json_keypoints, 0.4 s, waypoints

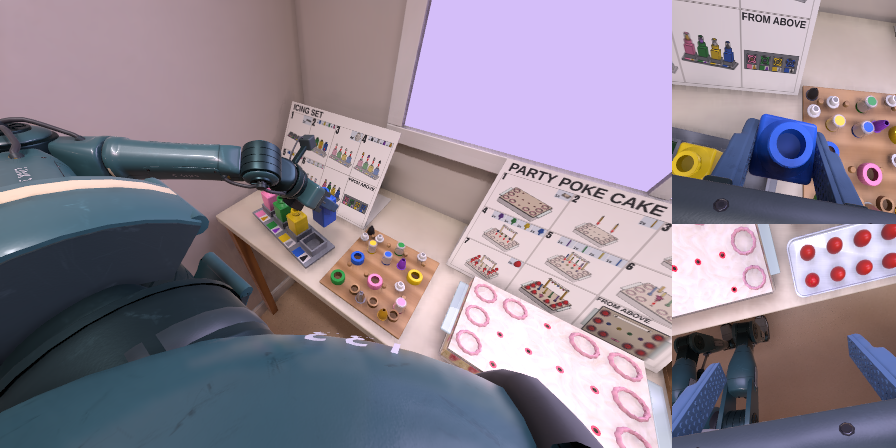R 300 -361 293, 0 0 -100, 0 -100 0, 110. L 408 328 177, 64 -9 -76, -14 -99 0, 45. Base. Head 38 46. Camera 93 50 534, 55 43 -72, 62 -79 0
{"right": {"points": [300.4, -361.0, 412.7, 300.3, -295.8, 292.8, 300.3, -425.8, 292.7]}, "left": {"points": [331.0, 339.1, 268.4, 403.3, 296.4, 176.8, 412.3, 360.4, 176.9]}, "base": [0.0, 0.0, 0.000], "head": [0.664, 0.804]}

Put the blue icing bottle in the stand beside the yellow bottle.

{"right": {"points": [300.3, -361.0, 412.7, 300.3, -295.9, 292.7, 300.3, -425.9, 292.7]}, "left": {"points": [305.0, 366.5, 216.9, 376.8, 327.1, 125.0, 385.3, 381.1, 124.8]}, "base": [0.0, -0.2, 0.000], "head": [0.662, 0.804]}
